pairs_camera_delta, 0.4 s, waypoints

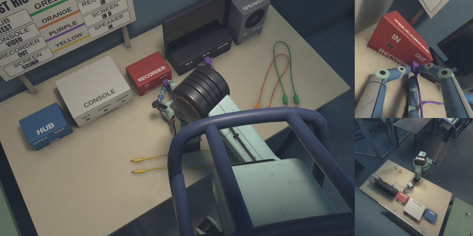R -33 -111 1243, -25 -75 61, 90 -41 -14, 20, tips 0 -16 145, 17 9 146, -17 8 146. Base. Camera 1113, -2 -43 -90

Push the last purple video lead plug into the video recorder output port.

position x=+8 y=+6 z=-4 rotation rx=+6.0 ry=+2.2 rz=-20.7 grip=+4 thumb thumb_x=+0 thumb_y=-4 thumb_z=+1 index index_x=+1 index_y=+1 index_z=+0 middle middle_x=-1 middle_y=+2 middle_z=+0 | base forward=-1 left=+0 turn_left=+0.0
